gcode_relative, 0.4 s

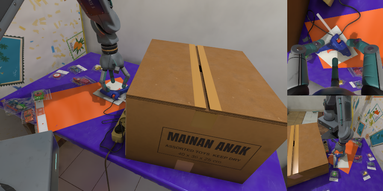R 404 421 82, 8 -4 -100, -87 49 -9, 62, tips 0 -38 147, 35 20 147, -34 19 147. Camera 283 -154 480, 33 72 -61, 93 -36 7

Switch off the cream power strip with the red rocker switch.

G91 G1 X4.7 Y-51.8 Z1.9 A-7.3 B-12.8 C-2.2 S45.2
M100 (thumb) 0.0 7.4 0.0
M100 (index) -5.3 -2.0 0.1
M100 (middle) 5.6 -3.3 0.0
